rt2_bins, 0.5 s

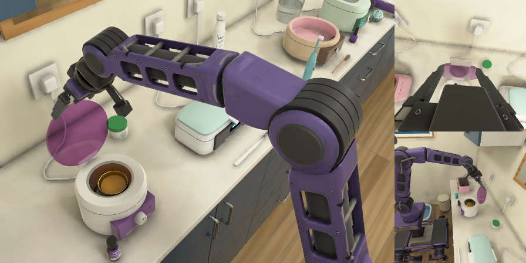R 648 40 1152, 59 1 -81, 2 -100 1, 80. Camera 61 373 1719, 42 -56 -71, -76 -64 6

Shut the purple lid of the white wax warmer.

0 149 127 128 128 128 126 14
